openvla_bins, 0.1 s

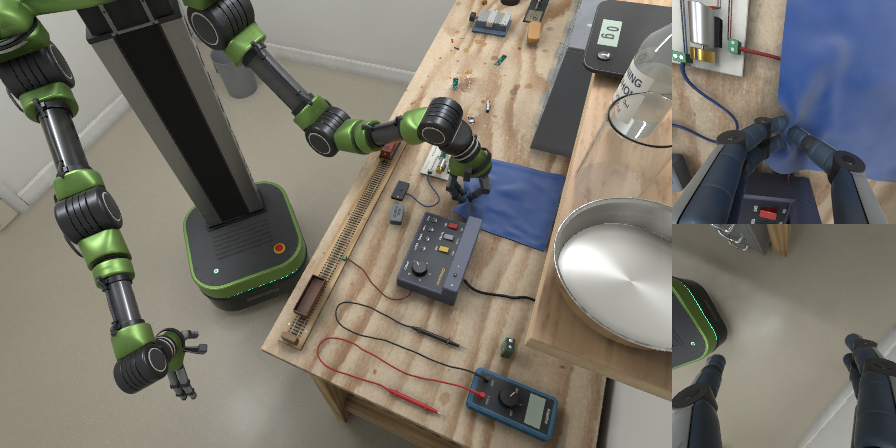R -357 344 1056, 11 55 83, 8 83 -56, 126, tips 0 -75 146, 12 74 147, -12 74 147. L 310 -69 1032, 14 56 82, 93 20 -30, 0, tips 0 13 145, 12 -4 147, -12 -4 147. Camera 1741, -11 -55 -83

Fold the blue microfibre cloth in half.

128 128 128 128 128 128 255 128 128 128 128 128 128 128 128 128 132 124 116 128 129 130 0 128 128 128 128 128 128 128 128 128
